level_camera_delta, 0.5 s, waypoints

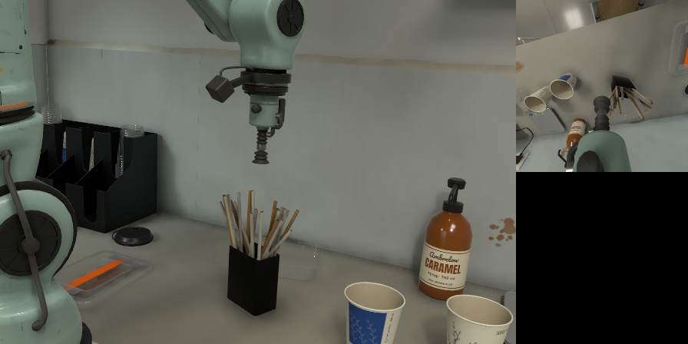R 12 154 697, 0 100 0, -90 0 43, 40. Camera 451, 1 24 97, 100 -5 0

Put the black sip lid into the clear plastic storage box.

R396579652500481499500
